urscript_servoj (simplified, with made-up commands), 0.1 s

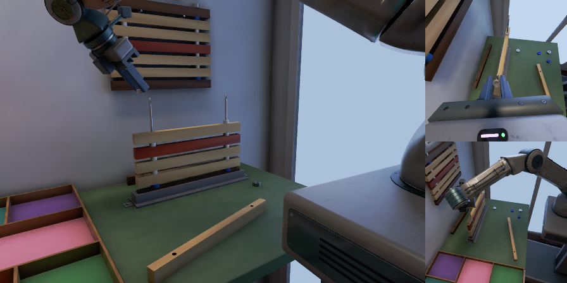R joints -31 51 22 59 -54 95 -56, 607 296 303, 24 -62 -74, -93 -36 0, 16. Torso joints 580. Base. Camera -103 461 315, 87 -45 -21, -46 -89 -1
servoj([-0.5366, 0.8946, 0.3904, 1.0356, -0.9382, 1.6621, -0.9834])
rq_move(218)
set_torso([0.580])
set_base([0.000, 0.000, 0.0000])

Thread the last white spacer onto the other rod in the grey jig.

servoj([-0.5230, 0.8851, 0.3891, 1.0556, -0.9384, 1.6481, -0.9847])
rq_move(227)
set_base([0.000, 0.000, 0.0004])
